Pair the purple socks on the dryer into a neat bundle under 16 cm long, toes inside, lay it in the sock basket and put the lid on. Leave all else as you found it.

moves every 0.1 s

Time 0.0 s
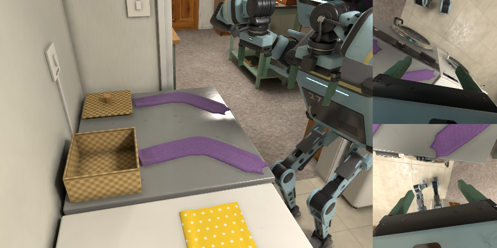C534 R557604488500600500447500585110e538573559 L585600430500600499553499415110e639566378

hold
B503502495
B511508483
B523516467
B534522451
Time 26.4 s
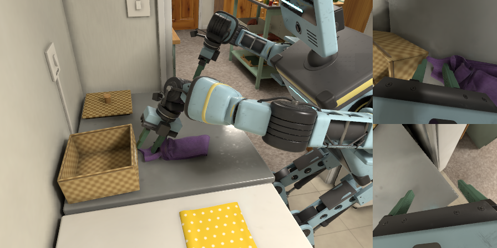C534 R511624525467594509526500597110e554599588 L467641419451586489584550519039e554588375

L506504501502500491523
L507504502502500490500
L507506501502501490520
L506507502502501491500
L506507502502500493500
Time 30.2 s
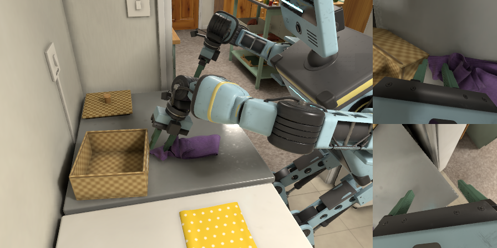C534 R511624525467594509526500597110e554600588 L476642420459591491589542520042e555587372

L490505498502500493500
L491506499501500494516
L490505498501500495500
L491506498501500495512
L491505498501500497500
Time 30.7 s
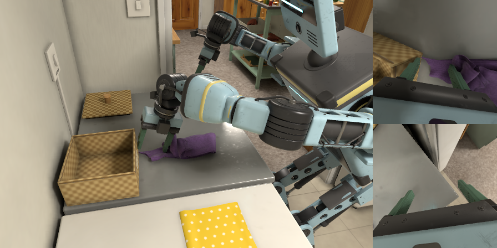C534 R511624525467594509526500597110e554600588 L472641420469595493592532521070e552589378

L492505499500500498500
L495505499
hold
L499504499500500500500
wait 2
L504505500500497500500
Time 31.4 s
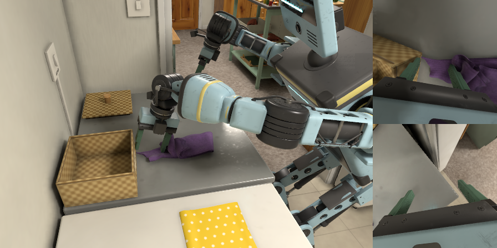C534 R511624525467594509526500597110e554600588 L470641419470595493593530520071e552590380

L510505501500494500500
L515505502499493500500
L518505503499493500500e505492491
L517505504500495500500
L513505504500497499515
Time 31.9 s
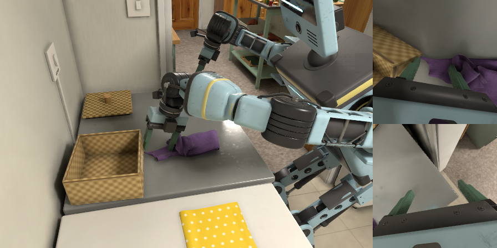C534 R511624525467594509526500597110e554599588 L477641420470595490590531530071e554587376

L505505501500500498500
L497505500501502498527
L492505498501502498500
L491506498500502498517
L490506497500501498500
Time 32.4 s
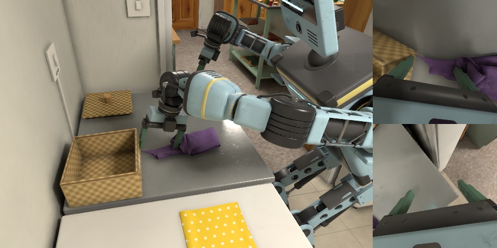C534 R511624525467594509526500597110e554599588 L477641421474596492592528528106e553588378

L491506498500501498500
L492505498
hold
L498505499
hold
hold
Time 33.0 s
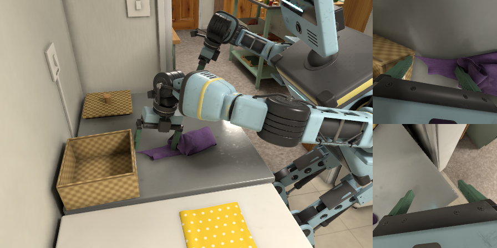C534 R511624525467594509526500597110e554599588 L474641420476597493593525528107e552589381

L495505498500500501485
R498500498500499500460 L492505497500500501467
R493500485500495501460 L491504496499501502500
R488500470500491503460 L492503496499501502479
R483500457500487504460e475496474 L493502496499501502500
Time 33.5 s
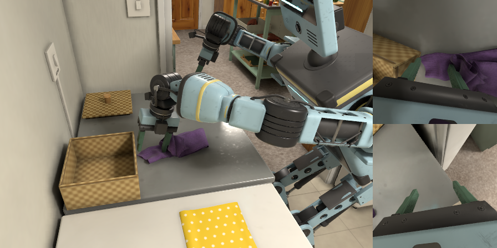C534 R508624519464593506519501598079e550599585 L471642419475597493593526527060e551591382

R480500449499485505471e473495470 L494498497500502501470
R480500446499484506500e474496468 L496486498500502501500
R480500446499483506500e475498465 L498473497500502502460
R480499446499483506500e477498464 L499465496500503502468
R480499445499484506500 L498466494502503502500
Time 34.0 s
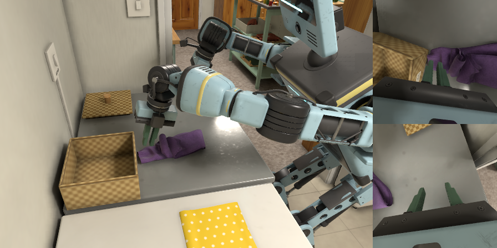C534 R497623491456589494490502599050e536597567 L469633417472596493593528523003e552587382

R480500445499484506500 L494471495508503502500
R480501445499483505500 L492477493514502502500
R480500445499483505500 L491480492517502503500
R480500445498484506490 L490482491517503503500
R481503446498484506500 L490487490517502503500
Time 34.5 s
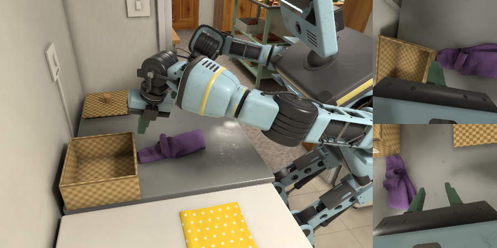C534 R487623461452585478461501592043e527598547 L465620413469593517593527525000e554586377

R482505446497483506500 L491493489518501503500
R482508445496483506500 L492498487518501503500e504510482
R483510445496483506500 L493502486517501503500
R484512445496483505500 L494502487514500502500
R485511447495483505500 L495502490511500502500
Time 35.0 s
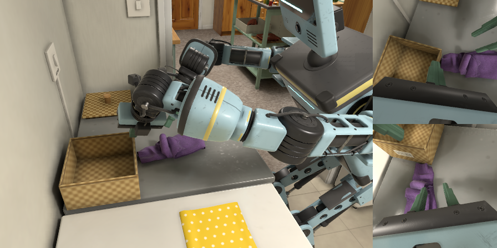C534 R478628432454579459434500575040e524603527 L461619407465582545592522531000e555592370

R487510456496486504500 L497501495506500501500
R490507467497489504500
R494504482
hold
R499500500499500500500
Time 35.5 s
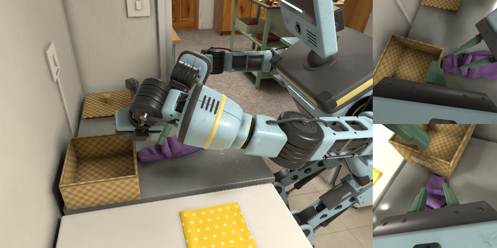C534 R474631417457575449423500564040e524606516 L460619405465579549592521533000e555593369

hold
R498501499500500500496
R492507495 L502506502
R486514490 L503511503
R487518491 L502513502
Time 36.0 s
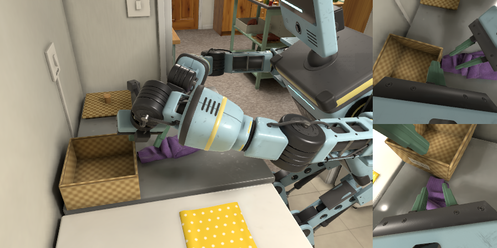C534 R470634415458574449423500564036e524608513 L461621406464579549592521533000e555595367

R492517494 L501510501
R496516497 L501508501
R498516499 L501509501
R498511500 L500510501
hold
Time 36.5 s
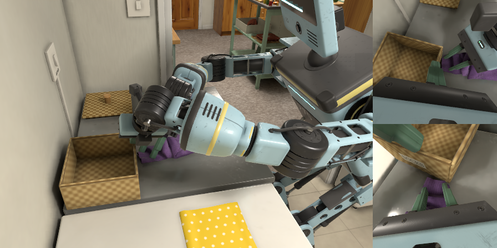C534 R468642414457574448423500564036e525612511 L461623406463579550592522533000e556596365

hold
hold
R499502500500500500490 L500509501
R499503500500500500490 L500508501
R499503500500500500490
R499502499500500500490
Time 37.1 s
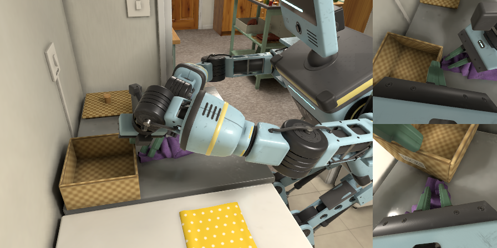C534 R468642414457574448423500564021e525612511 L461623406463579550592522533000e556596365

R499502499500500499491
hold
hold
hold
R500503499501500500494
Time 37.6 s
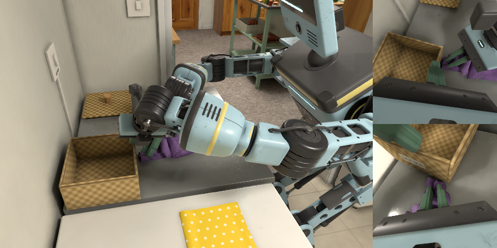C534 R468642414457574448423500564006e525612511 L461623406463579550592522533000e556596365

R500503499501500500494
hold
hold
R500502500500500500495
hold
hold
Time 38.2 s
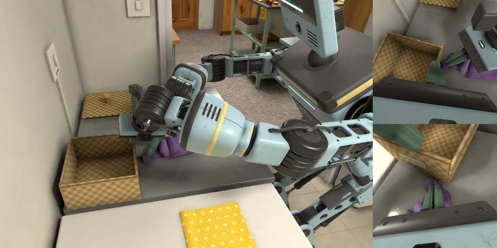C534 R468642414457574448423500564002e525612511 L461623406463579550592522533000e556596365

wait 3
R501498500
R504490502
R508483505
R511481506
R514482507
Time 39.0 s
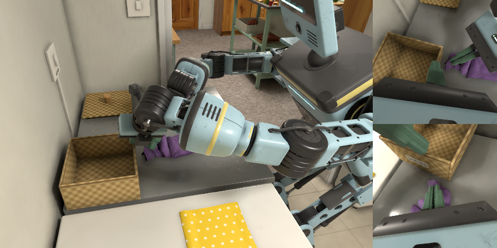C534 R471636416457574448423500564002e524609514 L461623406463579550592522533000e556596365

R516484508
R518487509
R518490509
R514493507
hold
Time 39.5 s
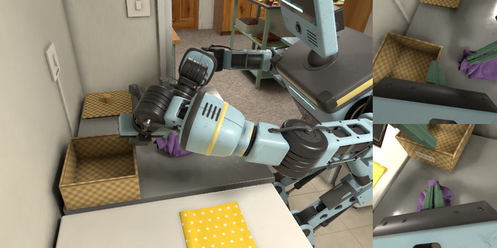C534 R480629420457574448423500564002e524605521 L461623406463579550592522533000e556596365

hold
hold
hold
hold
R499501499
hold
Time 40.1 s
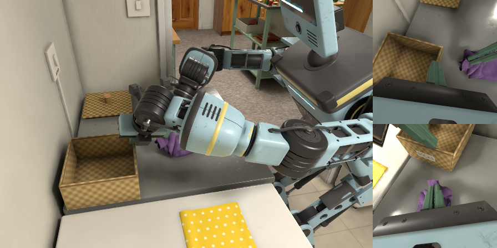C534 R481629420457574448423500564002e524605521 L461623406463579550592522533000e556596365

hold
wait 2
R491505495 L501502501
R483509490 L501496501
R482513488 L500491501500501499500
R485513490 L500486501
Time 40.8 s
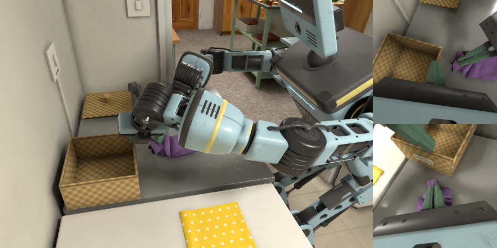C534 R475633417457574449423500564002e524607517 L461621406464579549592521532000e555595366

R488513493 L501486501
R490514495500500500500 L500487500
R492515495
R493515496500500500516 L500498500
R496510498
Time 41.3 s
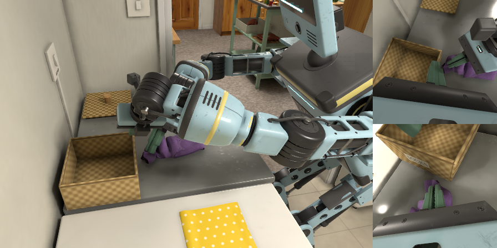C534 R470640414457574448423500564011e524611512 L461616407465579550592521532000e555592369

R499505499500500500525
hold
L500500500
hold
R500499501500500500504
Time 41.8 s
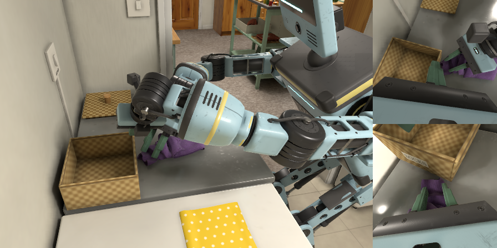C534 R470641413458574448423500564036e525611512 L461616406465579550592521532000e555592369

R500490502
R501480504
R504476508
R506478512
R506481514 L500500500
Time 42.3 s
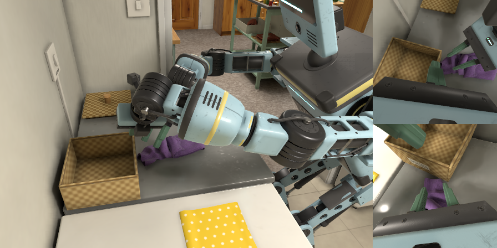C534 R471632417457574448423500564040e524607515 L461616406465579550592521532000e555592369

R507485514
R505491509
hold
hold
hold
hold
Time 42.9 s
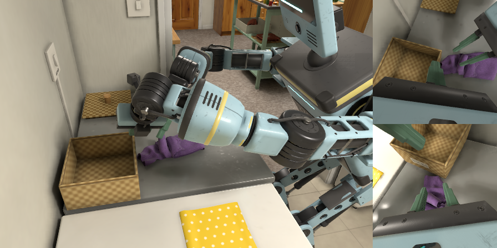C534 R473628420458574448423500564040e524605519 L461616406465579550592521532000e555592369

hold
R502498517
R504495535
R506492549
R509492553500501500540 L502500502499500500540
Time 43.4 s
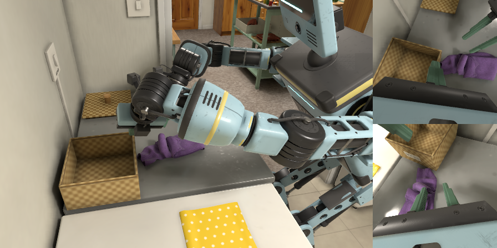C534 R475626436457574448423500564040e524605532 L461616407465579550592521532000e555592369

R511495553501506498540 L512504507496501498540
R513497550501511495540 L524507513492503497536e510495483
R515498547502515494540 L535510520488504496500e511490482
R517499547502518494539 L542512523485505494500
R518500547502519493500 L544514525484505493500
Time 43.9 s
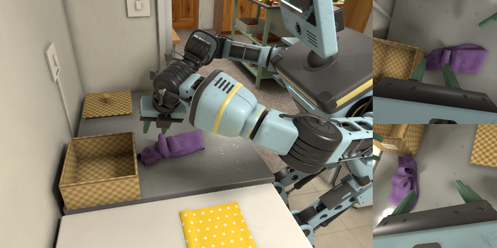C534 R483625462452579461441504581107e529604553 L478621415473590535595520522042e559589361

R518498547502519493500 L544511525485505494500
R519500546503518493500 L544512525485506494500e504486502
R520500546503518493500 L544511524485506494500
R519500547502519493500e516492527 L543511524484505493500
R519500547502519493500 L541511523485505493500
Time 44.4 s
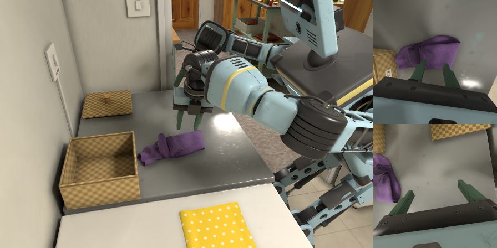C534 R493624487452586480472506596110e536601568 L501627428485598510599514508042e560582364

R520500547503519493500 L534508520488504495500
R520500546503519493500 L525507514491503496500
R520500546503519493500 L514503507
R520500546502518493500
R520499546502518493500
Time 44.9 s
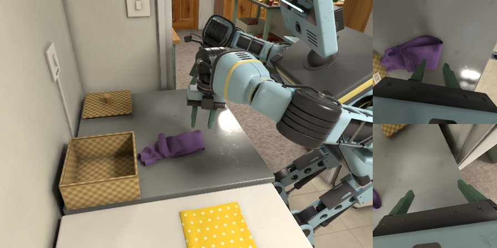C534 R504624511460591499506504600110e546599581 L510629433489599500599511503042e559579368

R520499544502518494500
R516500535502515495500
R511500525502510496500
R506500513501505497500
hold
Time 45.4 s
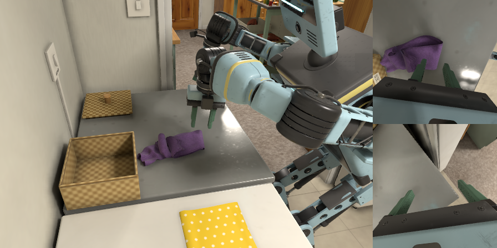C534 R510624525467594508525500597110e554600588 L510629433490599500599510503042e559579368

hold
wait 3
R500499500
hold
hold
hold
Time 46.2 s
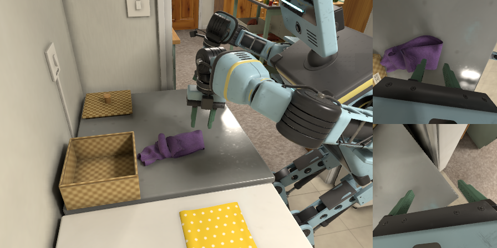C534 R510624525467594508525500597110e554600588 L510629433490599500599510503042e559579368

L499512500
L498523500500499500500
L497527500500498500500e496509501
Re502497501 L497524500500498500500
L499519500
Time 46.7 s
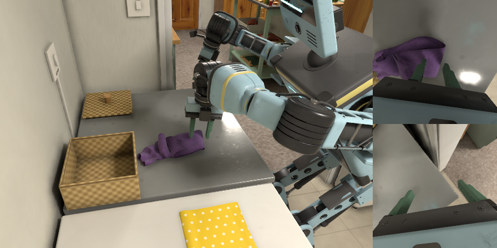C534 R510624525467594508525500597110e554600588 L509640433490599499599510505042e558583368

L500516500
L500511500
L499506500500500500488
L495502500
L492503500500500500482
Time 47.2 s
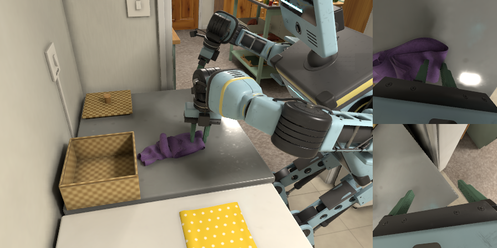C534 R510624525467594508525500597110e554599588 L508644433489599500599511505024e557586368

L490503499
L491503499500500499492
R500500500 L492504499500500499493
L494504499499500500495
hold
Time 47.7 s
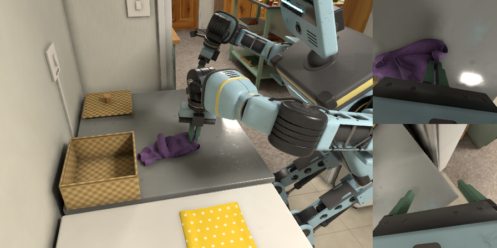C534 R511624525467594508525500597110e554599588 L504644433489599499599511505006e556587370

L498502500
L497490498500501500500
L495476497500501502500
L492464496500501503500e506482501
L490459495500501504500e506478504
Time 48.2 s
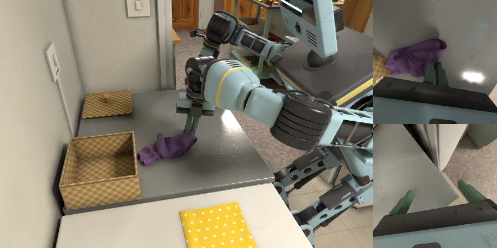C534 R510624525467594508525500597110e554599588 L501633432486599499599514504006e557583371

L486456494500502505500
L482454492499502505500
L480454491499502506500
L480456491499502506500
L482462492500502505500
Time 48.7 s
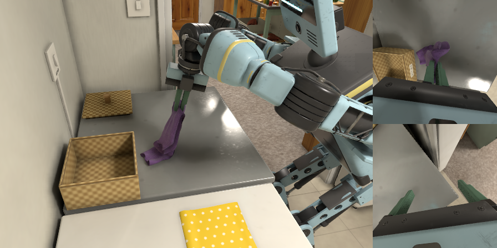C534 R510624525467594508525500597110e554599589 L491609427476597499597524500006e559573375

L483468493500502504500
L483472493499501504500e502488514
L482472493499501504500
L483474493500501504500
L485479493500501503500
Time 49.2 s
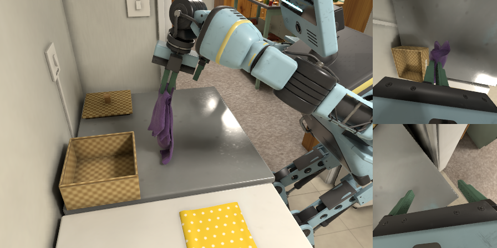C534 R510624525467594508525500597110e554599589 L482594424470596499596530498006e560568383

L491488495
hold
L500499500
L500500500500500501500
hold
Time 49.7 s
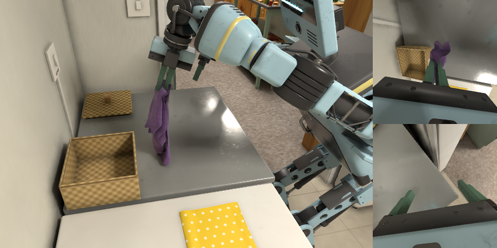C534 R510624525467594508525500597110e554599589 L481592423469595499595531497006e559568385

hold
hold
hold
hold
hold
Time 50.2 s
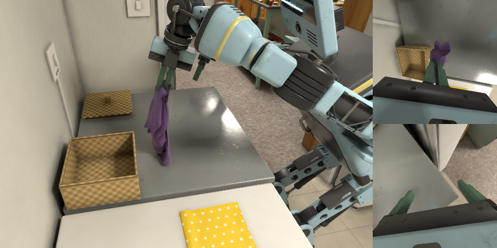C534 R510624525467594508525500597110e554599589 L481592423469595499595531498006e559568385

hold
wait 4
L512505500
L523510500
L529516499e511499467
L530520500500499498500
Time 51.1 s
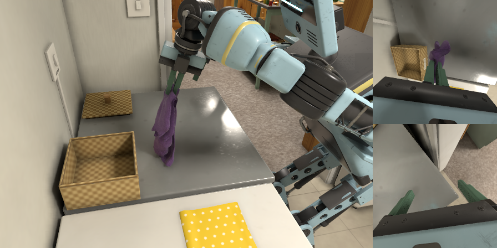C534 R510624525467594508525500597110e554599589 L489596423469595499595531497006e562568375

L529525500500497496500
L528528500501496495500
L528530499501495494500
L527530499501496494500
L522529500500497495500
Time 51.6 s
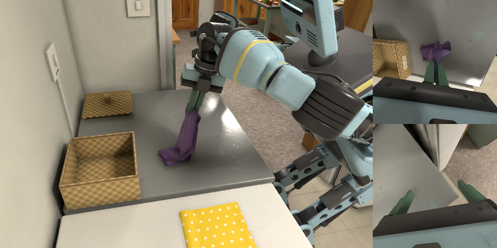C534 R510624525467594508525500597110e554599589 L504611422477597498597523504006e565572364

L518526500e503506489
L515524501500499499500
L512521500
L506513500
L502504500
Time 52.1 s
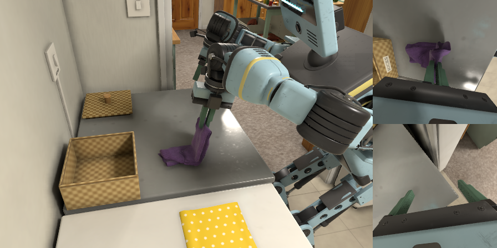C534 R510624525467594508525500597110e554599589 L511622422479598498598521506006e566575359

hold
hold
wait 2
L490500497501496500500
L480501493502491501500
L473503490503487501500
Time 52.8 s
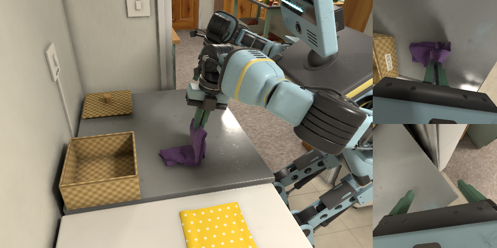C534 R510624525467594508525500597110e554599589 L506623421479598498597521515006e565576360

L470506489504485502500
L468512489504485502500e493506507
L469519490503486502500
L474520492503488502500
L480519494502491501500
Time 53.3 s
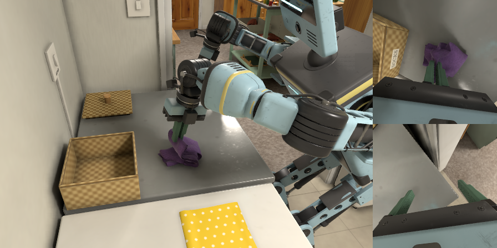C534 R510624525467594508525500597110e554599589 L490631416477597499589522539006e561581363

L486519496501494501500
L489518497501495501518
L493511498
hold
hold
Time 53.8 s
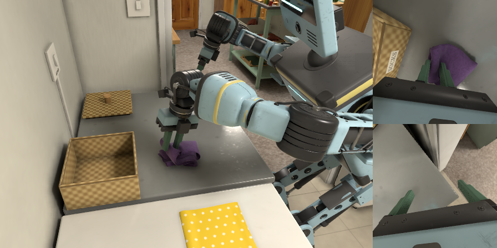C534 R510624525467594508525500597110e554599589 L486637415476597498587522545024e559585365

L501497500
L501486500
L502474500
L510466499
L518465499e513479493
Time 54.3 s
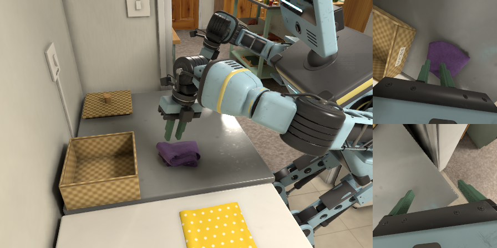C534 R510624525467594508525500597110e554599589 L489625414476597498587522545024e560581365

L522471498
L520479499
L512489500
hold
hold
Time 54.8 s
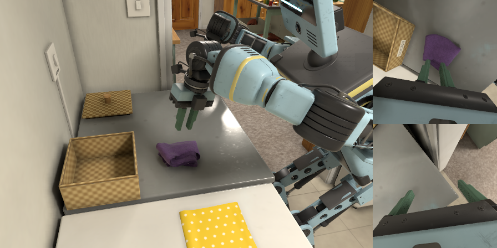C534 R510624525467594508525500597110e554599589 L496618414476597498587522545024e565575361

hold
R503500497500501500500 L514499499500504498500
R506499494500503500500 L528498498499508497500
R508498491500503500500 L540497497499511495500
R509498490500503500500e494492494 L546497497499513494500e517497479
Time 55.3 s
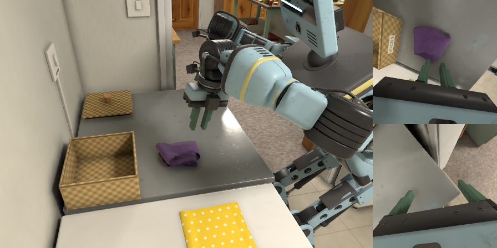C534 R513623522467594509528500596110e553598587 L509617413481598500593518533024e568575356

R509498489500504500500e495488494 L549497497499514494500e519496479
R509498489500504500500e495489493 L551496497499514493500e518497481
R510499489500504500500e495489493 L551497497499514493500e517499483
R510498490500504500500e497486493 L550496497498515493500
R509498490500504500500 L550497497498514493500
